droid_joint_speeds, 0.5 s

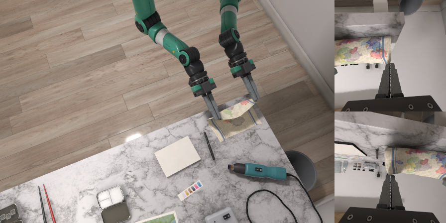R joints -19 0 103 -23 -37 24, 481 -91 94, 93 8 -36, -8 100 0, 2. L joints -30 2 101 -45 -48 48, 467 80 94, 93 8 -36, -9 100 0, 1. Torso joints 299. Base. Camera 691 -378 989, -31 13 -94, 38 92 0

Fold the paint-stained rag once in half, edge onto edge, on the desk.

[0.06, 0.43, -0.70, 0.07, -0.05, 0.01, 1.00, 0.24, 0.40, -0.66, 0.44, 0.14, -0.35, 0.97, 0.000, 0.000, 0.000, 0.000]
